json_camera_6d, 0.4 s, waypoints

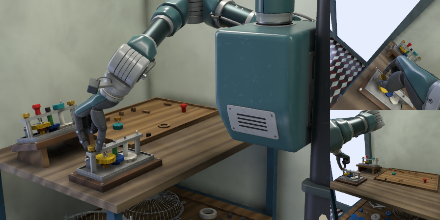R -170 81 1285, 3 96 27, -85 -12 51, 10, tips 15 30 125, 15 64 126, 6 45 71, -10 41 64, -21 40 58. Camera 518, -3 -96 -27
{"arm": {"position": [-0.170, 0.081, 1.285], "rotation": [-0.520, 0.250, -0.817, -0.853, -0.116, 0.508], "gripper": 0.010, "thumb": [0.015, 0.030, 0.125], "index": [0.015, 0.064, 0.126], "middle": [0.006, 0.045, 0.071], "ring": [-0.010, 0.041, 0.064], "little": [-0.021, 0.040, 0.058]}}

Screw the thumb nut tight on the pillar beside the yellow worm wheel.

{"arm": {"position": [-0.170, 0.082, 1.285], "rotation": [-0.520, 0.250, -0.817, -0.853, -0.116, 0.508], "gripper": 0.008, "thumb": [0.000, 0.033, 0.125], "index": [0.030, 0.062, 0.126], "middle": [0.006, 0.045, 0.071], "ring": [-0.010, 0.041, 0.063], "little": [-0.021, 0.040, 0.058]}}
